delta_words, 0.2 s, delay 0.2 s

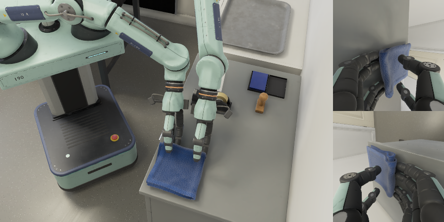R 19 897 585, -5 73 -68, 24 67 70, 37, tips 0 -31 176, 15 29 178, -15 29 178. L 109 897 555, -13 74 -66, -24 -67 -70, 49, tips 0 37 176, 15 -35 178, -15 -35 178. Camera 1094, 0 78 63, 100 0 0

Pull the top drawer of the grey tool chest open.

R right 8 up 10 away 22 open 3t500498501i500502501m500501500 L right 7 up 10 away 22 tipaway 0 open 3t500502500i500498500m500498500
